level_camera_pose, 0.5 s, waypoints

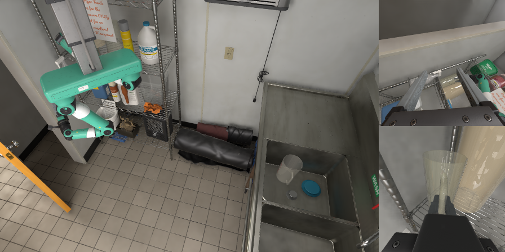R -878 885 1601, -23 41 88, 97 0 26, 14. L -911 1111 1115, -54 -35 77, 29 -93 -23, 71. Base. Camera 2222, 0 77 64, 100 0 0
R280721650477541588597500526014 L272778529446465577529407477071 B500500500

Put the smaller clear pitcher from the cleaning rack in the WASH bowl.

R283721602476540589597500526000
